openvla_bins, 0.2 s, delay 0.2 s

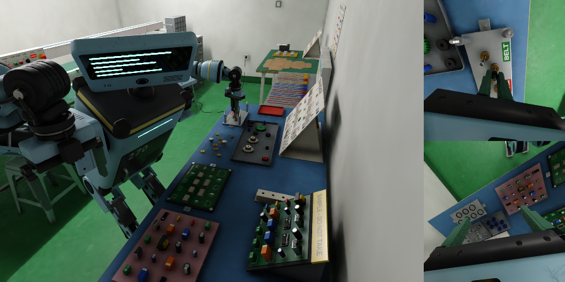R -272 90 524, 2 86 51, 58 -42 69, 110. L 132 -184 1520, 2 86 51, -76 -31 57, 14. Base. Camera 682, -2 -86 -51

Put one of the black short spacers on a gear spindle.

128 128 128 128 128 128 255 128 131 130 128 128 128 1 128 128 128
